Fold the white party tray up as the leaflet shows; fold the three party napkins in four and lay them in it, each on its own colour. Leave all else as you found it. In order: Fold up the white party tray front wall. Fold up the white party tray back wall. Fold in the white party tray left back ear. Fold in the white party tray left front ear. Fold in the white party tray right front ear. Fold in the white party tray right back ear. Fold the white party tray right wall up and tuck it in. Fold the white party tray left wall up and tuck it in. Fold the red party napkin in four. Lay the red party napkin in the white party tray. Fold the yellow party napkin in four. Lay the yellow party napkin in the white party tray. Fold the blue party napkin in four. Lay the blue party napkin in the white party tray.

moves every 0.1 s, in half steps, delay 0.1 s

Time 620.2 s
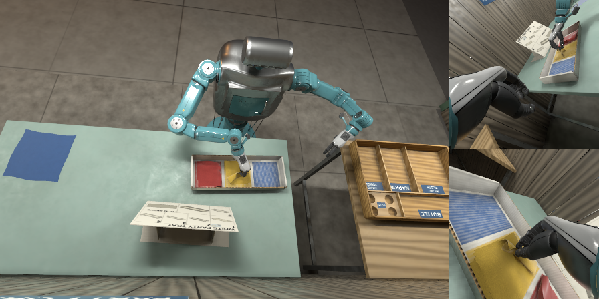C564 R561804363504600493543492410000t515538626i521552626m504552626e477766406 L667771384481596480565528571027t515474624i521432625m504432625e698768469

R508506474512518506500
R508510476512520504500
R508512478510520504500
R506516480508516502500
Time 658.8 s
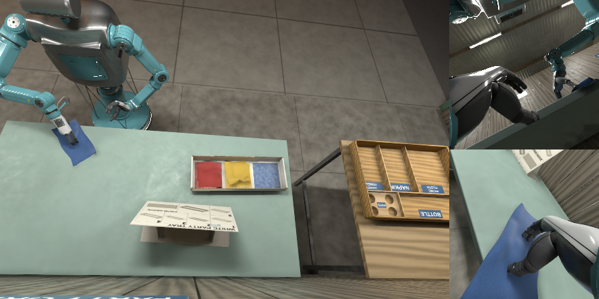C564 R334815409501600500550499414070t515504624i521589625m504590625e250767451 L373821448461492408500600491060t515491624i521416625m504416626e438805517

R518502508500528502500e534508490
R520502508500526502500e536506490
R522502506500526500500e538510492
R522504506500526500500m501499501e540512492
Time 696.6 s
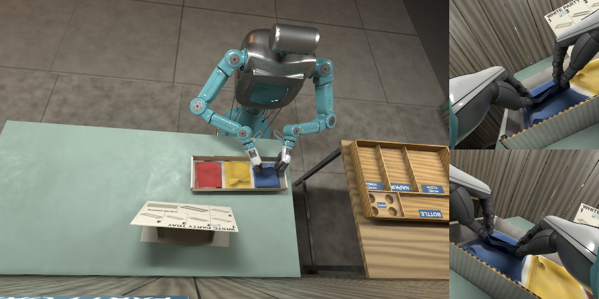C564 R585806368541584465509458409000t514541626i522553627m505553626e501782446 L608806370470585458491542591000t514460625i521449626m504449625e686791444

hold
hold
R498498502 L500498502t502483494
R498496502t502514496i498492497m500497498 Lt502490496i499507497m501500499
R500494502t501499498i499505500m499505499 L500496502t501502499i500495500m500492501
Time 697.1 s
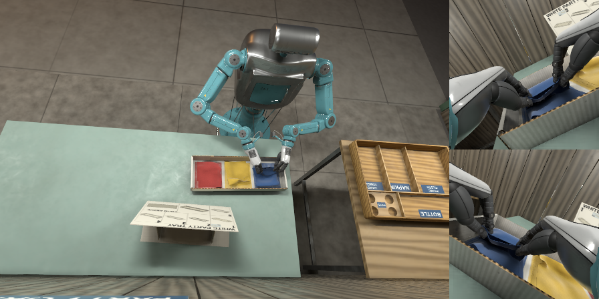C564 R585807368541584465509458410000t514541626i522553627m505553626e501783446 L608807371470585458491542590000t514460625i521449626m504449625e686792445

R500494502t501489498i499512500m499511499 L502494502t501510499i500485501m500487501
R498490504t501487498i500511498m500511499 L502488504t501512500i500487500m500487501
R496482506 L502482506i500491499m500493500
R496472510502498500500t500495500i500502499m500503500 L504472510502500500500t500504500i500498499
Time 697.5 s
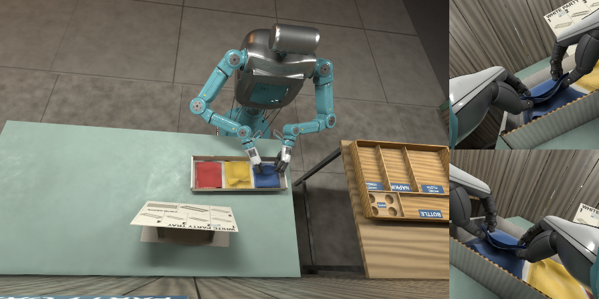C564 R585806368541584465509458410013t515534624i521562626m504562625e501783446 L608806371470585458491542590014t515467624i521438626m504438625e686792445

R494466512504500500500 L506462514504500502500
R492460514508500500500m500499500 L508458514506500502500
R492460514510502500500 L508460514510500500500e508478482
R490460514512502502500 L508462514512502500500
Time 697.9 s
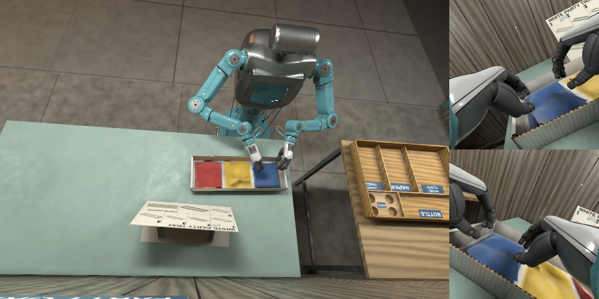C564 R584799371541585467509461409021t515529624i521564625m504565625e499779445 L610799374469586460491540591020t515471624i521436625m504436625e687790443

R490462514512502502500 L508462514512502500500
R488462512512502502500e488466486 L510462512512502500500
R488462510512502500500e488466486 L512462510512504502500
R486460510512504500500 L512462508512504502500
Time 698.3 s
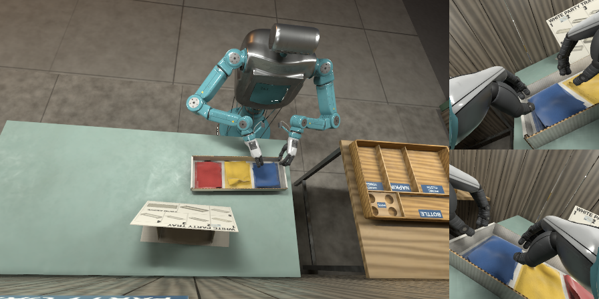C564 R582791374539588474508468405020t515529624i521564625m504564625e496773443 L611791377469589467492532594020t515471624i521436625m504436625e688785439

R488460510514504500500 L512460506514504500500
R488458510514504502500 L510458504514504500500
R488462510512504502500 L512462504512504500500
R490468508510504500500 L510470504510504500500
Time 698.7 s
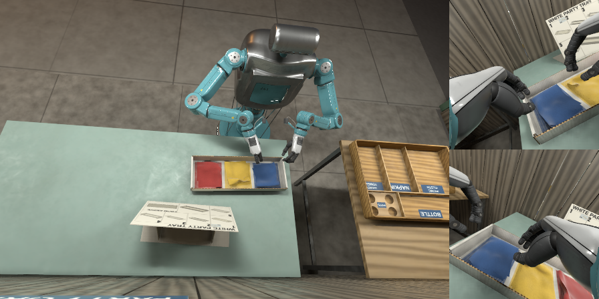C564 R579783377539590481505477403020t515529624i521564625m504564625e495767440 L614783379467592477495523597020t515471624i521436625m504436625e689780436

R494476506508502500500 L508476502508504500500
R496486502 L504488500
hold
L500500500
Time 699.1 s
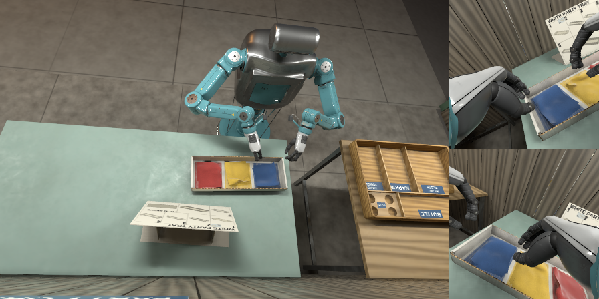C564 R577777378538591485504483402020t515529624i521564625m504564625e495764439 L615778380466593483497517598020t515471624i521436625m504436625e689777434

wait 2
R496496506500502500500t500494500i500506500m500507500 L506494504t500506500i500494500m500494500
R490490512502502500500t500488500i500512500m500512500 L512490510502500500500t500511500i500489500m500489500
R482484520t500484500i500517500m500517500 L520482520t500516500i500484500m500484500
R478480526504502500500t500482500i500518500m500518500 L526476526504502500500t500518500i500483500m500483500e526484504
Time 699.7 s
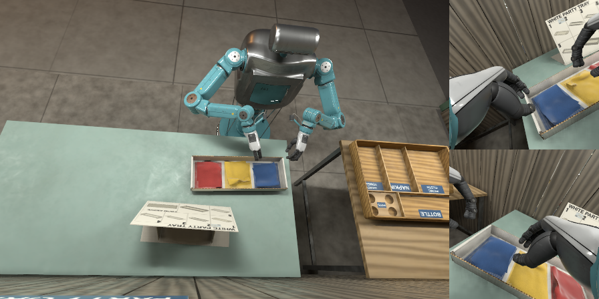C564 R576776379538591485503483401031t515524624i521570625m504570625e494763439 L617777380466593483497517599030t515475624i521430625m504430625e690776434

R478476530504502500500t500482500i500518500m500518500 L528474528504502500500t500519500i500482500m500482500
R478476528504502500500t500481500i500517500m500517500 L530476526504502500500t500519500i500482500m500482500
R478478528504502500500i500512500m500512500 L528476526504502500500t500514500i500487500m500486500
R476478528504502502500m500507500 L528476528506502500500
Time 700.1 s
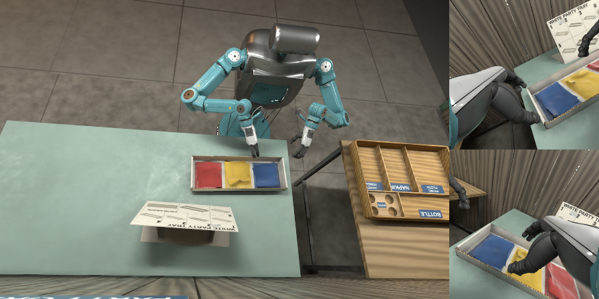C564 R572772385538592487502485401076t515502625i521593625m504592625e490760442 L622772386466593486498515599075t515498625i522408626m504408625e695774435

R476476528506502502500 L528476528
R476474528 L526478526504502500500
R480480522504500500500 L522482520504502500500
R486486516 L516486514
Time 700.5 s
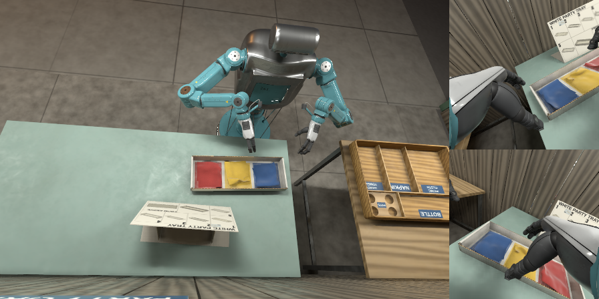C564 R567767391537592489500488401090t515494624i521599625m504599625e486757444 L628767392466593489500512599090t515506624i522401626m504401625e700771436

R494492508502500500500 L510492506
hold
R500500500
hold
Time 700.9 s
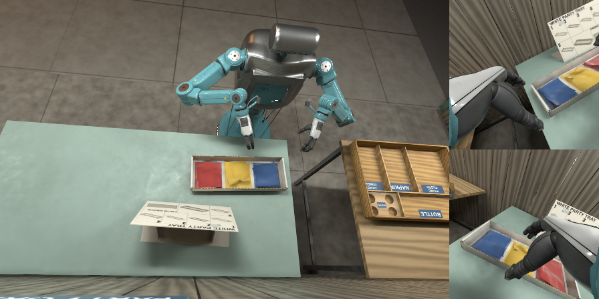C564 R565765393537592490500490401090t515494625i521599625m504599625e484755446 L631765394466593490500511599090t515506624i522401626m504400625e701770437

hold
hold
hold
hold
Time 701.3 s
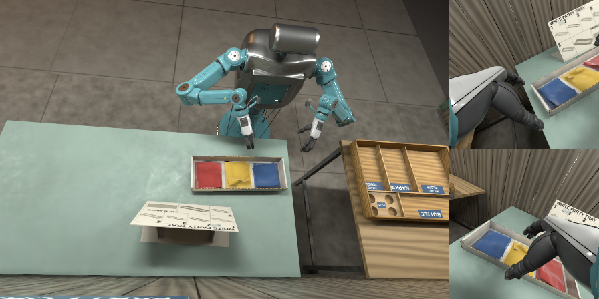C564 R565765393537592490500490401090t515494625i521599625m504599625e484755446 L631765394466593490500511599090t515506624i522401626m504400625e701770437

hold
hold
hold
hold
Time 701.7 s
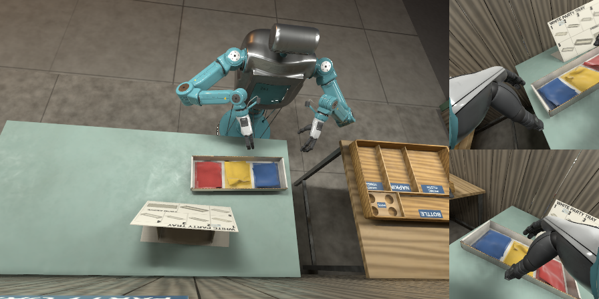C564 R565765393537592490500490401090t515494625i521599625m504599625e484755446 L630765394466593490500511599090t515506624i522401626m504400625e701770437

done
